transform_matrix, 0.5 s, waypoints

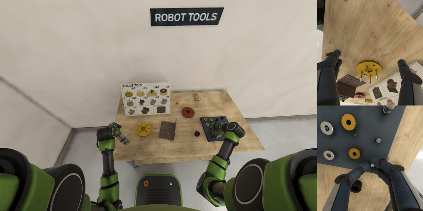R 447 -427 43, 0 0 -100, -93 -37 0, 1, tips 0 -10 146, 12 9 147, -12 8 147. L 427 261 98, 13 -22 -97, 86 50 0, 126, tips 0 75 145, 12 -74 147, -12 -74 147. Base. Head 0 52. Camera 108 -1 846, 62 0 -78, 0 -100 0
right matrix: 0.368 -0.930 0.000 0.447 -0.930 -0.368 -0.003 -0.427 0.003 0.001 -1.000 0.043; gripper: 0.001; thumb: 0.000 -0.010 0.146; index: 0.012 0.009 0.147; middle: -0.012 0.008 0.147
left matrix: -0.486 0.864 0.132 0.427 0.834 0.504 -0.223 0.261 -0.259 0.002 -0.966 0.098; gripper: 0.126; thumb: 0.000 0.075 0.145; index: 0.012 -0.074 0.147; middle: -0.012 -0.074 0.147
base: 0.000 0.000 0.000
head: 0.001 0.901

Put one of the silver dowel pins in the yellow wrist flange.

right matrix: 0.376 -0.927 -0.001 0.446 -0.927 -0.376 -0.002 -0.424 0.002 0.002 -1.000 0.070
head: -0.001 0.901
